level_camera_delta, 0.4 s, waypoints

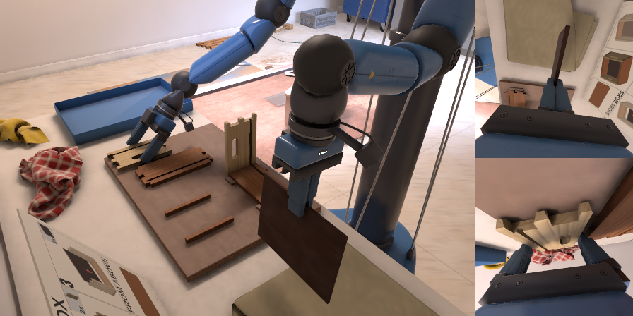R -283 579 895, -59 70 -40, 57 0 -82, 89. L 95 393 448, -5 100 -4, -82 -7 -57, 5. Base. Camera 617, 0 56 83, 100 1 0

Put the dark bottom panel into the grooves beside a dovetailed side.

R501491500500500500490 L501499500500500500495 B500500500
